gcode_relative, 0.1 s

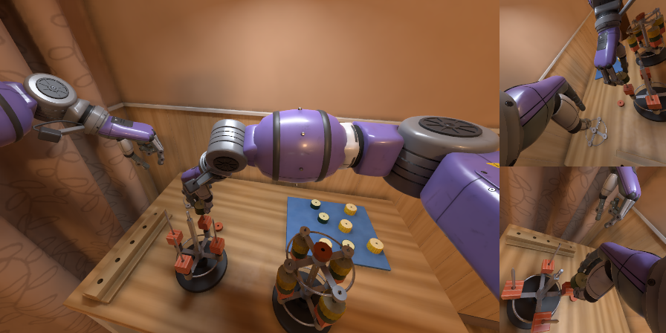R 441 123 190, 0 -1 -100, 64 77 -1, 29, tips 15 25 124, 24 69 125, 7 69 125, -10 43 56. L 524 261 261, 13 -10 -99, -36 92 -14, 10, tips 15 -29 124, 15 -65 125, 7 -43 74, -10 -40 66. Base. Camera 116 0 532, 82 0 -57, 0 -100 0

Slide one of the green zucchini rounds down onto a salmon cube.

T1 G91 G1 X-0.3 Y0.0 Z-1.6 A0.0 B0.0 C0.0 S14.1
